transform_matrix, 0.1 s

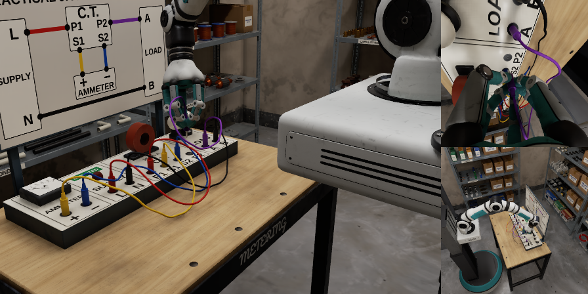R 610 -70 923, -32 25 -91, -71 58 40, 10, tips 0 -22 143, 8 -3 145, 4 6 142, -5 6 143, -9 -3 145. Base. Camera -137 677 1267, 61 -71 -36, -76 -65 -1
matrix: -0.630 -0.709 -0.316 0.610 -0.776 0.578 0.252 -0.070 0.003 0.404 -0.915 0.923; gripper: 0.010; thumb: 0.000 -0.022 0.143; index: 0.008 -0.003 0.145; middle: 0.004 0.006 0.142; ring: -0.005 0.006 0.143; little: -0.009 -0.003 0.145
base: 0.000 0.000 0.000

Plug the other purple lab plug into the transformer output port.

matrix: -0.635 -0.709 -0.307 0.610 -0.773 0.582 0.254 -0.070 -0.002 0.399 -0.917 0.910; gripper: 0.011; thumb: 0.000 -0.009 0.135; index: -0.021 0.007 0.122; middle: -0.009 -0.013 0.125; ring: 0.010 -0.013 0.125; little: 0.020 0.006 0.122
